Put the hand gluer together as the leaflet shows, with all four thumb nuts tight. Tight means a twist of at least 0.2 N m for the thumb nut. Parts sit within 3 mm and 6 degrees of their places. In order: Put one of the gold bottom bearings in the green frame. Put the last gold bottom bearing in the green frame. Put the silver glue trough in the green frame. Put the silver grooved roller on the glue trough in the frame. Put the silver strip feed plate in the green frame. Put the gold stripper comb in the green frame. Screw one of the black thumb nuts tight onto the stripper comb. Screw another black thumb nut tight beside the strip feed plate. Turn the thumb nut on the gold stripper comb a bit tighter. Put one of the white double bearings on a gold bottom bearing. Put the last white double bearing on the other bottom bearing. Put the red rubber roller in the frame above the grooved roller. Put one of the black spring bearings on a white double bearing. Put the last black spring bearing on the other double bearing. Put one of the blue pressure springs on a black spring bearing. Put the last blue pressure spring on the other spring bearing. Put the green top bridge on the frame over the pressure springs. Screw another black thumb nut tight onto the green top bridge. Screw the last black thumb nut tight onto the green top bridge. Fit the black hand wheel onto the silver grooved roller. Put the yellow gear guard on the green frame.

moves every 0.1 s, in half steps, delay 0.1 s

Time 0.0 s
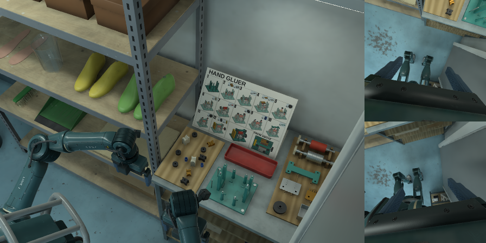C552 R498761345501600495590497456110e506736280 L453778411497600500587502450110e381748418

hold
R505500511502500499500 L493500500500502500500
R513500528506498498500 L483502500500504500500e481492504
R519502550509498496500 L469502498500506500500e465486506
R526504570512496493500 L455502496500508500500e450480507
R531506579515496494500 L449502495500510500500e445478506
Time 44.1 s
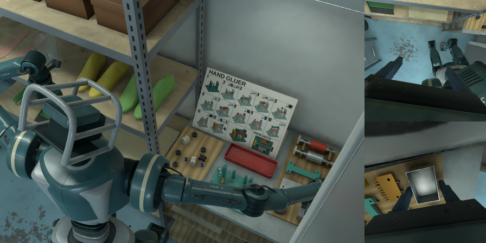C552 R614847400496600499458497409068e550767380 L381748465497600500578502438110e311726470

hold
R500500500500500500496
hold
R500500500500500500496
hold
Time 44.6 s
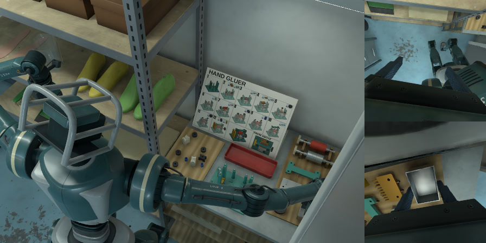C552 R614847400496600499458497409058e550767380 L381748465497600500578502438110e311726470

R500500500500500500496
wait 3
R498482501
R494462502
R482444506
R468434514
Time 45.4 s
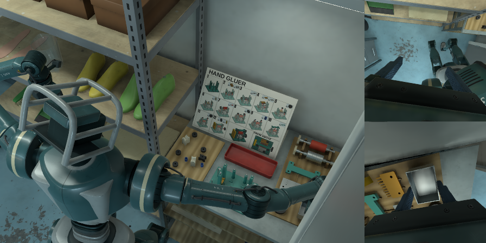C552 R612840401496600498458497409058e550762374 L381748465497600500578502438110e311726470

R457432516
R450434517e487454448
R447436516 Le500502497
R447436519e485466459
R445440520
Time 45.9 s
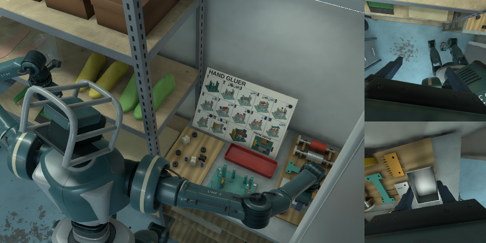C552 R600823406496600498458497409058e547748361 L381748465497600500578502438110e311726469

R442450523501502502500
R439454525501504502500
R434458528500504500500
R432460530500504500500e490488480
R430464529
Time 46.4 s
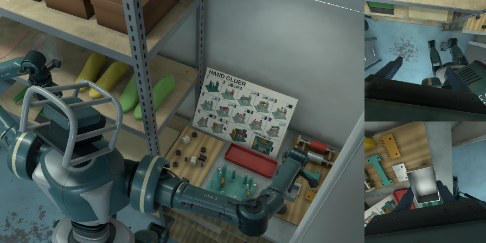C552 R582811412496600499456497410058e543742354 L381748465497600500578502438110e311726469

R429474532501502502500
R426486532
R428490533
R426494534
R427498536
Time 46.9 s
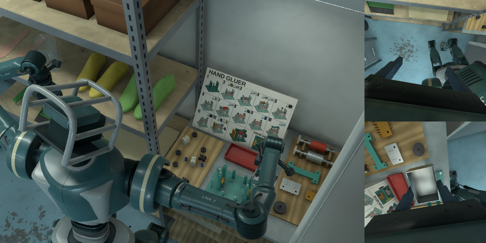C552 R562807421496600499455497411058e542741353 L381748465497600500578502438110e311726469

R426500537
R426502534
R431506531
R446512525
R463516517
